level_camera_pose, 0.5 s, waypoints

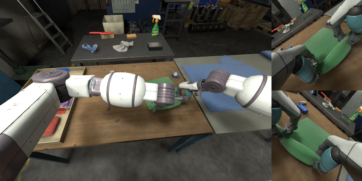R 308 566 393, 3 99 -13, -42 14 90, 4, tips 22 48 152, 30 73 154, 6 72 154. L 136 567 339, 3 99 -14, 9 -14 -99, 6, tips 22 -47 152, 30 -73 153, 6 -74 153. Base. Head -6 50. Camera 1407, 0 77 64, 100 0 0
R577642348503599487458514590004t500500500i500500500m500500500 L534642335503599486509486401006t500500500i500500500m500500500 B500500500 E500500

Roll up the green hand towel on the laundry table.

R576639352511592462460539583000t502523490i499483493m500492497 L533639338510592462507461408000t502478491i499515494m500507497
